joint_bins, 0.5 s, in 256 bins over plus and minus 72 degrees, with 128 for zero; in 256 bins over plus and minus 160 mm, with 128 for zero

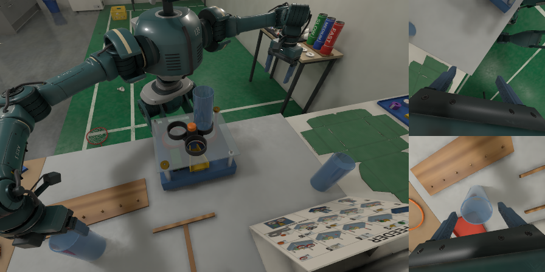R joints 83 79 -78 69 -93 95 23, 419 -603 182, 0 0 -100, 55 84 0, 92. L joints 103 59 -81 113 105 -106 -39, 396 254 294, 0 -1 -100, -100 9 0, 90. Torso joints 358. Base. Camera 730 -407 693, -50 42 -76, 64 77 1

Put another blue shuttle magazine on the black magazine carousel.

117 128 125 127 131 114 128 214 121 142 130 107 116 126 75 209 128 128 128 128
